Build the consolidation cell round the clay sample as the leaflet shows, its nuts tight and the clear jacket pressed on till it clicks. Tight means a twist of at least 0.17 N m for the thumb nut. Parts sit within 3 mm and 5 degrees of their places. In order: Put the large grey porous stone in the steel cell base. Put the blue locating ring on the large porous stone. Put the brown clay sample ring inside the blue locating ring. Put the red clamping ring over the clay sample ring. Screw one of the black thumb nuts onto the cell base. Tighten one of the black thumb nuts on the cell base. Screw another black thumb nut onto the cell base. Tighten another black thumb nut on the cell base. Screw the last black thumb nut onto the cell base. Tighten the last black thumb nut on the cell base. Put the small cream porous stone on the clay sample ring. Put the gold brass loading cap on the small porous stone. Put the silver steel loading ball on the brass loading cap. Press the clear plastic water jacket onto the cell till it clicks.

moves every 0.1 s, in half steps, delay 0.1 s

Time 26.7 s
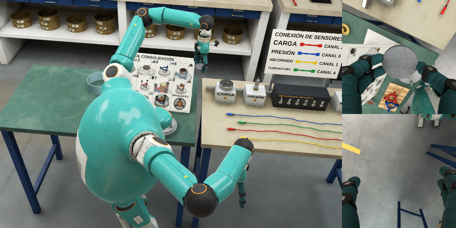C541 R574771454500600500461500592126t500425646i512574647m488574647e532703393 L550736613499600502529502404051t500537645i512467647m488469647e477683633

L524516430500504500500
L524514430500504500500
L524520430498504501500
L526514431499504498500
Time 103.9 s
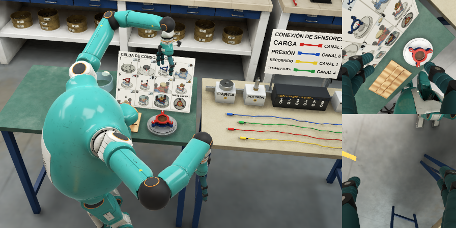C541 R539771460500600500458500591126t500425646i512574647m488574647e499703397 L505739613500600501550501414090t500555647i512447648m488447648e437692641

Li500483498m500483498
Lt500510498
hold
hold
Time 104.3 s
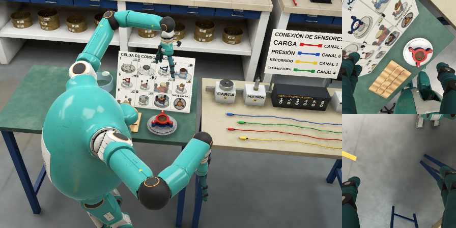C541 R539771460500600500458500591126t500425646i512574647m488574647e499703397 L505739613500600501550501414126t500574646i512428647m488428647e437692641

L488494525t500496500i500503500m500503500
L476488550500502500500t500488500i500512500m500512500
L470486559500504500500t500488500
L470486559t500490499i500511499m500511499
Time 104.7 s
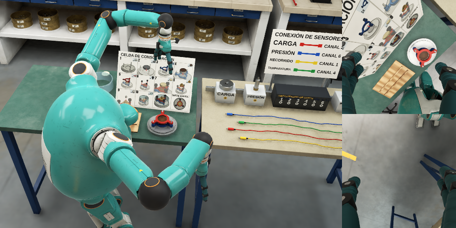C541 R539771460500600500458500591126t500425646i512574647m488574647e499703397 L502737619500600501549501413116t500568646i512434647m488434647e434693642

L472484558500502500500t500493499i500510499m500511499
L473484555500504500500t500494500i500511500m500511500
L473482555t500494500i500512500m500513500
L472484558501502502500t500494500i500513500m500513500
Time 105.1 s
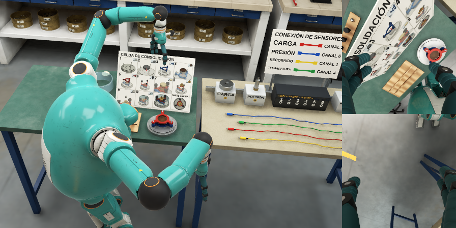C541 R539771460500600500458500591126t500425646i512574647m488574647e499703397 L496734632500600501547501412094t500559646i512447646m488447646e425694645

L472490558501502502500t500492500i500512500m500512500
L472494561501502502500t500492500i500512500m500512500
L471498564500502500500t500491500i500512500m500512500e471500503
L472500565500502500500t500491500i500510500m500506500
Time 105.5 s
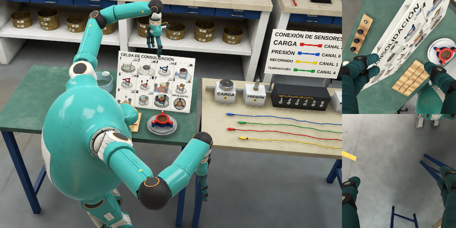C541 R539771460500600500458500591126t500425646i512574647m488574647e499703397 L489731645499600501546501411072t500550646i512461647m488462646e419695646

L472502565500504500500t500490500i500505500m500505500
L472502565t500490500i500504500m500504500
L471502564t500488500i500502500m500503500
L471500564503502501500t500498500i500504500m500503500
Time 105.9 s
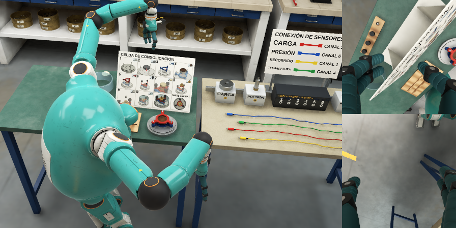C541 R539771460500600500458500591126t500425646i512574647m488574647e499703398 L483732660499600500544501410053t500539646i512468647m488468647e414696647

L471500566t500495499i500506499m500506499
L472500568500502500500t500499500i500501500m500501500
L473502567500502500500t500494499i500502499m500503499
L475506563500502500500t500498500i500497500m500498500
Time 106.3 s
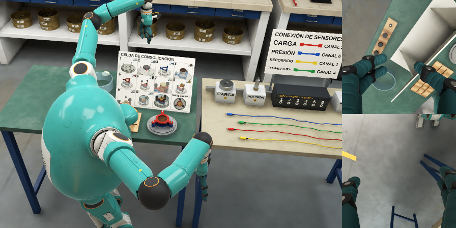C541 R539771460500600500458500591126t500425646i512574647m488574647e499703398 L477732674499600501543501410045t500534645i512472646m488472646e412698647

L484528547
L493548529
L496558522
L496558522m500499501
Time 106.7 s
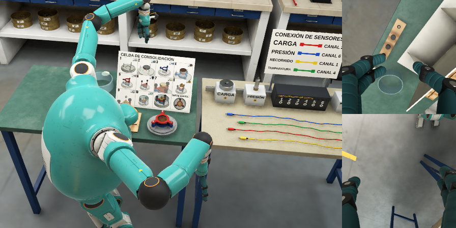C541 R539771460500600500458500591126t500425646i512574647m488574647e499703398 L474739683499600500542501409044t500532645i512470646m488470646e412700648

L496560522e492510503
L496560522
L495558521
L494560519
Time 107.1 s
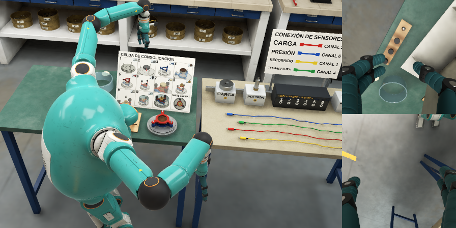C541 R539771460500600500458500591126t500425646i512574647m488574647e499703398 L473752688499600501542501409045t500532645i512470646m488469647e410703649

L496568512
L499574506
L500578500
L502578499
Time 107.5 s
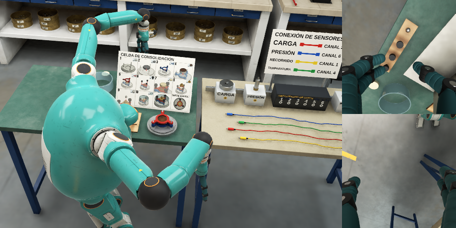C541 R539771460500600500458500591126t500425646i512574647m488574647e499703398 L472767691499600501542501409045t500532645i512470646m488469647e410707650

L502576499
L502574499
L500562500
L500546500
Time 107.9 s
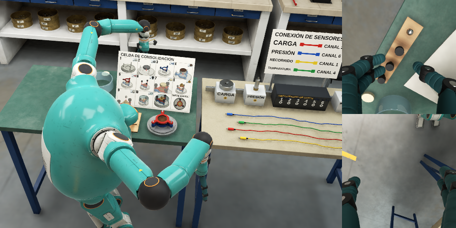C541 R539771460500600500458500591126t500425646i512574647m488574647e499703398 L472784690499600501542501409045t500532645i512470646m488469647e410712652

L499532498
L499526498
L498520501
L500512500
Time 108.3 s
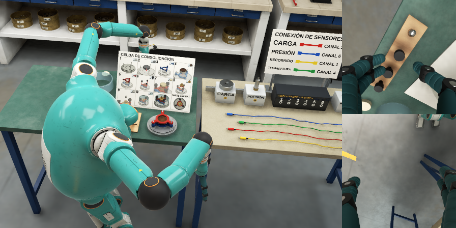C541 R539771460500600500458500591126t500425646i512574647m488574647e499703398 L472791690499600501542501409045t500532645i512470646m488469647e411715652

L500506500
hold
hold
hold
L498512501
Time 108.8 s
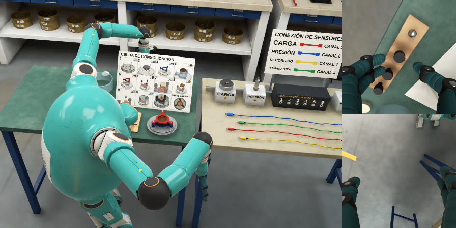C541 R539771460500600500458500591126t500425646i512574647m488574647e499703398 L472792690499600501542501409045t500532645i512470646m488469647e411715652

L497526499
L497534499
L497532499e506504501
L497526499
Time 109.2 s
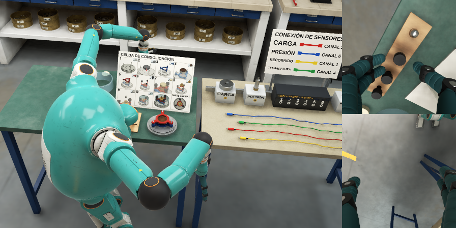C541 R539771460500600500458500591126t500425646i512574647m488574647e499703398 L472797690499600501542501409045t500532645i512470646m488469647e411717652

L499518498
L500514500
L500512500
L500508500
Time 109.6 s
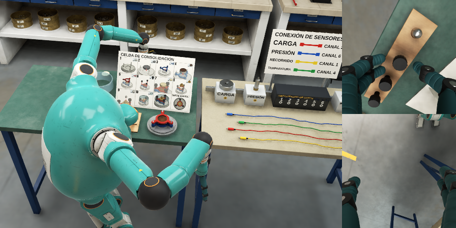C541 R539771460500600500458500591126t500425646i512574647m488574647e499703398 L471801690499600501542501409045t500532645i512470646m488469647e412718653

hold
hold
hold
L502500499
L503500501
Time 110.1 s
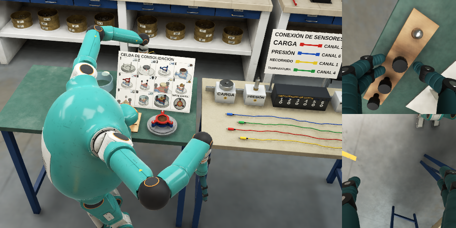C541 R539771460500600500458500591126t500425646i512574647m488574647e499703398 L471802690499600501542501409045t500532645i512470646m488469647e412718653

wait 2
L500500500
hold
Lt500496501i500503501m500505500
Li500504501m500506500
Lt500495500
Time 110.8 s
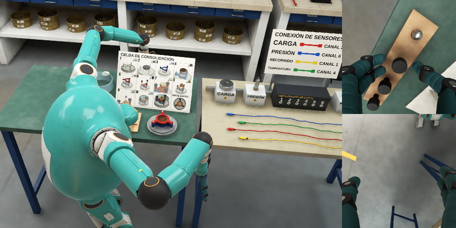C541 R539771460500600500458500591126t500425646i512574647m488574647e499703398 L472803690499600501542501409042t500530646i512471647m488471647e413718653

Lt500494500i500505500m500506500
Lt500494500i500506500m500506500
Lt500495500i500506500m500506500
Lt500494500i500506500m500506500
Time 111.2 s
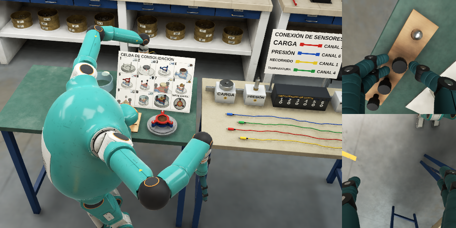C541 R539771460500600500458500591126t500425646i512574647m488574647e499703398 L472803690499600501542501409029t500524646i512476647m488478647e413718653

Lt500494500i500506500m500506500
Lt500494500i500506500m500506500
Lt500499500i500506500m500506500
Li500501500m500503500
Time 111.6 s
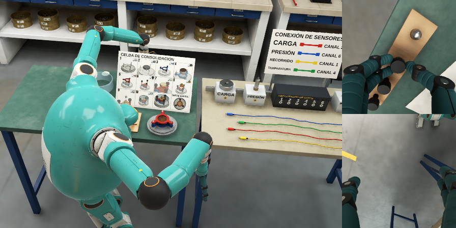C541 R539771460500600500458500591126t500425646i512574647m488574647e499703398 L472803690499600501542501409018t500519646i512482647m488484647e413718653

Lt500495498i500503499m500503499
Lt500490497i500504498m500504498
Lt500489496i500505497
Li500506498m500506498
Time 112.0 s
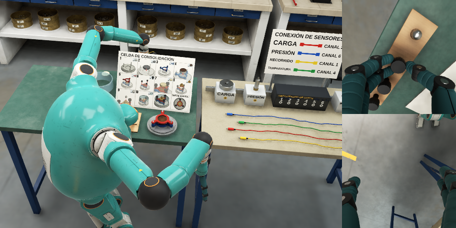C541 R539771460500600500458500591126t500425646i512574647m488574647e499703398 L472803690499600501542501409017t500518646i512483647m488485647e413718653

Lt500491497i500507498
Lm500507497
hold
hold
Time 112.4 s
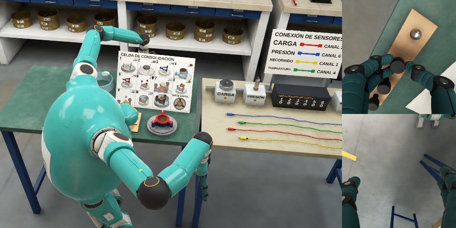C541 R539771460500600500458500591126t500425646i512574647m488574647e499703398 L472803690499600501542501409016t500517645i512483647m488485647e413718653

L500494500
L500488500
L500484500
L500486500
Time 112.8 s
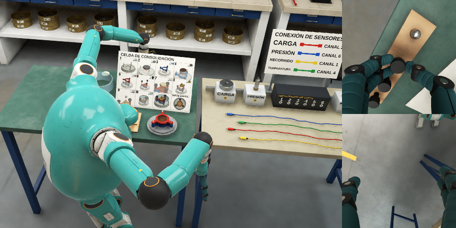C541 R539771460500600500458500591126t500425646i512574647m488574647e499703398 L472801690499600501542501409016t500517646i512483647m488485647e412718653

L500486500
L500486500
L500484500
L500486500
